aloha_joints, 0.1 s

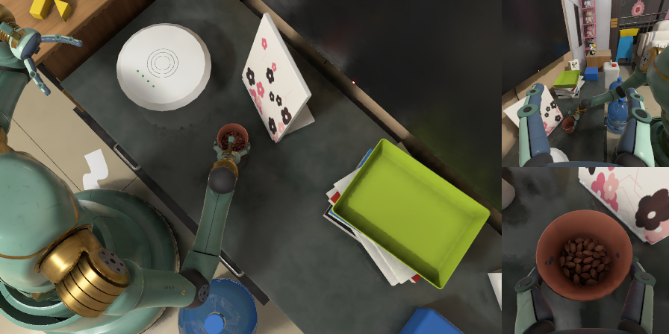R joints 36 27 -33 96 -146 46 -95, 517 -79 405, 59 43 -68, 59 -81 0, 67, tips 0 -40 97, 0 38 97. L joints 57 38 22 139 -62 78 -100, 331 126 847, 21 -98 -7, -97 -20 -16, 83, tips 0 50 96, 0 -49 97. Torso joints 13. Camera 314 -349 1608, 15 15 -98, 71 -71 0
[0.995, 0.669, 0.389, 2.420, -1.075, 1.358, -1.748, 1.00, 0.000, 0.050, 0.096, 0.000, -0.049, 0.097, 0.628, 0.470, -0.584, 1.677, -2.555, 0.800, -1.663, 0.81, 0.000, -0.040, 0.097, 0.000, 0.038, 0.097, 0.013]

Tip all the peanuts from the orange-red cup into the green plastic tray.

[0.993, 0.668, 0.389, 2.421, -1.076, 1.359, -1.749, 1.00, 0.000, 0.050, 0.096, 0.000, -0.049, 0.097, 0.644, 0.517, -0.527, 1.787, -2.546, 0.911, -1.596, 0.63, 0.000, -0.019, 0.097, 0.000, 0.007, 0.093, 0.013]
